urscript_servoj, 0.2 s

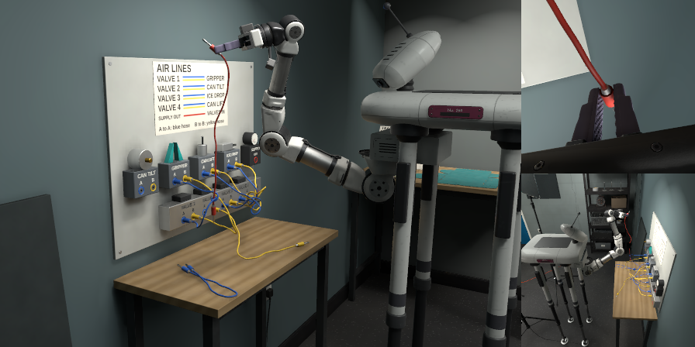R joints -22 107 -17 89 30 -113 23, 614 349 1560, 72 63 -27, -66 75 -1, 14. Torso joints 661. Base. Camera -270 1587 1491, 50 -84 -19, -86 -51 0
servoj([-0.3790, 1.8707, -0.2915, 1.5476, 0.5243, -1.9782, 0.3947])
rq_move(223)
set_torso([0.661])
set_base([0.000, 0.000, 0.0000])

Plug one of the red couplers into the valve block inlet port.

servoj([-0.1584, 1.9248, -0.3645, 1.6545, 0.7800, -2.0378, 0.5901])
rq_move(255)
set_base([0.000, 0.000, -0.0002])
